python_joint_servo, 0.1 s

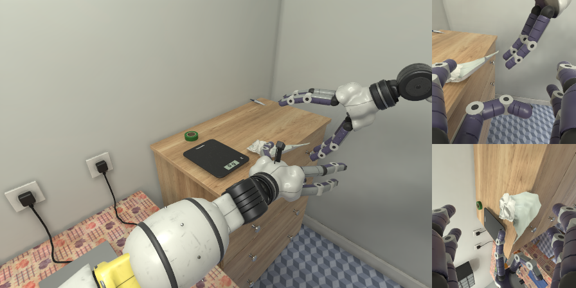R joints -50 95 60 112 -85 46 2, 766 -576 1079, 72 33 -60, -55 -25 -80, 202, tips 30 -117 235, 29 117 235, -29 117 234, -29 -117 235. L joints 82 -1 -90 84 -137 16 -46, 686 -472 1006, 25 -94 -23, -96 -27 6, 202, tips 29 126 233, 29 -115 235, -29 36 170, -29 117 235. Torso joints 557. Camera 308 116 1485, 71 -47 -52, -57 -82 -2
right.servo_j([-0.865, 1.654, 1.050, 1.952, -1.483, 0.798, 0.040])
right.gripper.move(0.202)
right.move_thumb(0.030, -0.117, 0.235)
right.move_index(0.029, 0.117, 0.235)
right.move_middle(-0.029, 0.117, 0.234)
right.move_ring(-0.029, -0.117, 0.235)
left.servo_j([1.423, -0.017, -1.579, 1.465, -2.399, 0.271, -0.810])
left.gripper.move(0.202)
left.move_thumb(0.029, 0.126, 0.233)
left.move_index(0.029, -0.115, 0.235)
left.move_middle(-0.029, 0.036, 0.170)
left.move_ring(-0.029, 0.117, 0.235)
torso.move(0.557)

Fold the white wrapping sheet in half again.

right.servo_j([-0.865, 1.653, 1.050, 1.952, -1.482, 0.797, 0.038])
right.move_middle(-0.029, 0.116, 0.234)
left.servo_j([1.392, -0.057, -1.567, 1.407, -2.429, 0.272, -0.822])
left.move_thumb(0.029, 0.125, 0.233)
left.move_index(0.029, -0.116, 0.234)
left.move_middle(-0.029, 0.036, 0.166)
left.move_ring(-0.029, 0.117, 0.234)
